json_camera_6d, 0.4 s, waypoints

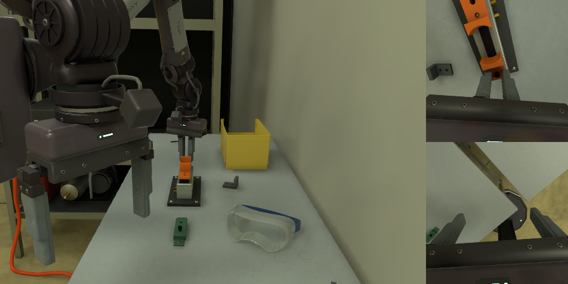R -124 90 392, -3 95 30, -62 22 -75, 110. L -81 46 1092, -3 96 29, -94 -13 32, 16. Base. Camera 460, 2 -95 -30
{"right": {"position": [-0.124, 0.090, 0.392], "rotation": [0.784, 0.204, -0.587, -0.621, 0.218, -0.753], "gripper": 0.110}, "left": {"position": [-0.081, 0.046, 1.092], "rotation": [-0.347, 0.259, -0.901, -0.937, -0.126, 0.325], "gripper": 0.016}, "base": [0.000, 0.000, 0.000]}

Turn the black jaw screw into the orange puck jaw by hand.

{"right": {"position": [-0.125, 0.090, 0.392], "rotation": [0.784, 0.203, -0.587, -0.621, 0.219, -0.753], "gripper": 0.110}, "left": {"position": [-0.080, 0.046, 1.092], "rotation": [0.140, 0.285, -0.948, -0.990, 0.014, -0.142], "gripper": 0.016}, "base": [0.000, 0.000, 0.000]}
